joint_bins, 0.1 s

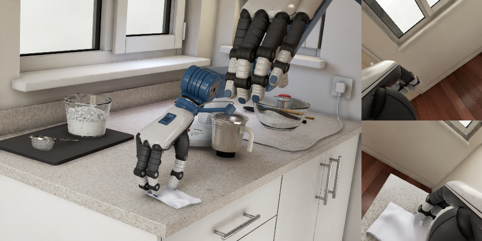R joints -14 30 4 109 18 -60 21, 567 -469 24, 0 0 -100, 98 -21 0, 42, tips 22 35 177, 34 98 178, 9 98 178, -14 57 94, -30 56 85. L joints 53 -3 -42 85 9 -98 43, 827 -106 373, 0 0 -100, -100 0 0, 136, tips 21 15 175, 30 -148 177, 6 -149 178, -18 -150 173, -40 -147 146. Torso joints 671. Camera 1674 309 532, -81 -54 -24, -57 82 8

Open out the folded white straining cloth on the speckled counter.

128 128 128 128 128 128 128 62 128 128 128 128 128 128 128 128 128 128 128 128 128 128 128 128 128 128 128 128 128 128 255 128 128 128 128 128 128 128 128 128 128 128 128 128 128 128 128
